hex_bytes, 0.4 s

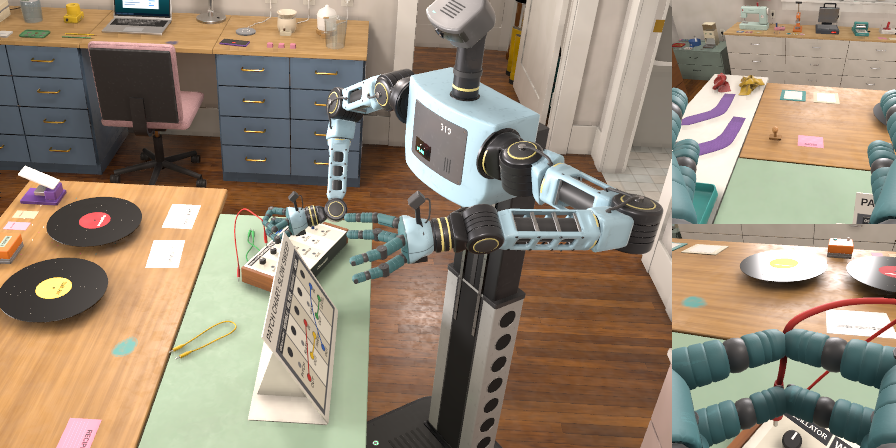R -186 1190 1809, -97 20 -16, -17 -1 99, 0, tips 19 -5 109, 19 7 109, -19 5 108, -19 -4 107. L 53 743 1079, -99 15 -6, -6 0 100, 112, tips 19 66 131, 19 -66 131, -19 -66 131, -19 66 131. Base. Camera 1374, 1 54 84, 100 -2 0

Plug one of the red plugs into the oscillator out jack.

6F36F46A1612953850FFF8008008008008008008008008008008008007FD7FA800800800800000800800800800800800800800800800800800800800800
